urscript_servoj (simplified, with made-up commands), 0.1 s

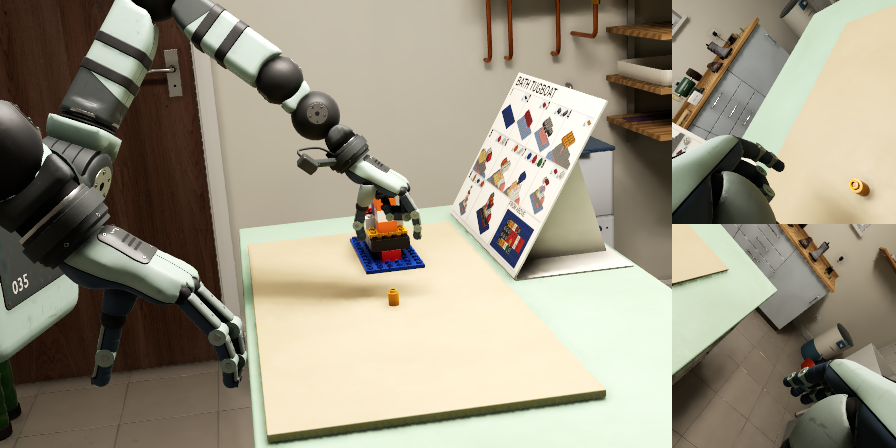R joints 158 69 53 103 77 -15 -68, 464 -372 213, 0 0 -100, 98 21 0, 81, tips 13 -10 103, 18 89 104, 3 89 105, -11 90 102. L joints 161 23 -6 116 7 -5 -23, 509 317 109, 0 0 -100, -100 -1 0, 47, tips 13 1 103, 13 -81 104, 5 -36 62, -8 -34 55. Torso joints 603. Base. Camera 748 -957 490, -23 94 -27, 97 22 -8
right: servoj([2.7504, 1.2017, 0.9266, 1.7928, 1.3355, -0.2623, -1.1828])
right: rq_move(0)
right: set_thumb([0.013, -0.010, 0.103])
right: set_index([0.018, 0.089, 0.104])
right: set_middle([0.003, 0.089, 0.105])
right: set_ring([-0.011, 0.090, 0.102])
left: servoj([2.8042, 0.4072, -0.1124, 2.0208, 0.1289, -0.0831, -0.4013])
left: rq_move(107)
left: set_thumb([0.013, 0.001, 0.103])
left: set_index([0.013, -0.081, 0.104])
left: set_middle([0.005, -0.036, 0.062])
left: set_ring([-0.008, -0.034, 0.055])
set_torso([0.603])
set_base([0.000, 0.000, 0.0000])

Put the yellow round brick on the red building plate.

right: servoj([2.7513, 1.2024, 0.9272, 1.7943, 1.3362, -0.2626, -1.1817])
left: servoj([2.7411, 0.3399, -0.0355, 2.0525, 0.1830, 0.0014, -0.2448])
left: rq_move(104)
left: set_thumb([0.013, 0.002, 0.103])
set_base([0.000, 0.000, -0.0001])
